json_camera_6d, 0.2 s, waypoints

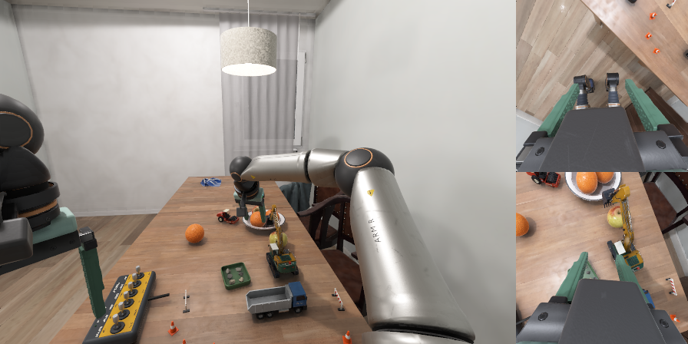R -10 151 700, 13 70 71, 96 8 -26, 48. L -239 184 242, 0 97 24, 63 -18 76, 80. Camera 1273, 0 -97 -24
{"right": {"position": [-0.010, 0.151, 0.700], "rotation": [0.234, -0.712, 0.662, 0.964, 0.080, -0.255], "gripper": 0.048}, "left": {"position": [-0.239, 0.184, 0.242], "rotation": [-0.777, -0.148, 0.611, 0.629, -0.184, 0.755], "gripper": 0.080}}

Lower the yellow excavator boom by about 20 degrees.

{"right": {"position": [0.007, 0.154, 0.706], "rotation": [0.170, -0.761, 0.626, 0.982, 0.077, -0.173], "gripper": 0.048}, "left": {"position": [-0.239, 0.184, 0.242], "rotation": [-0.778, -0.148, 0.611, 0.629, -0.184, 0.756], "gripper": 0.080}}
